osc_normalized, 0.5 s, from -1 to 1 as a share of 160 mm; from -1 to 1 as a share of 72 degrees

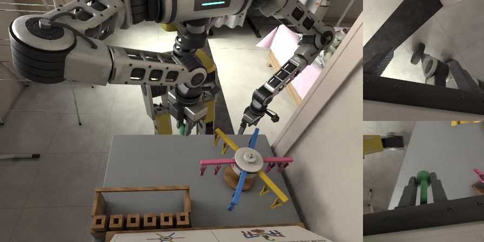R 283 -149 902, 0 0 -100, 97 26 0, 26. L 218 250 642, 0 0 -100, 26 -97 0, 110. Base. Camera 642 -372 1405, -57 34 -74, 43 90 7

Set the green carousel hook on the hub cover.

[0.057, 0.042, 0.257, 0.001, -0.001, 0.295, 1.00, 0.000, 0.000, 0.000, 0.000, 0.000, 0.000, -1.00, 0.000, 0.000, 0.000]
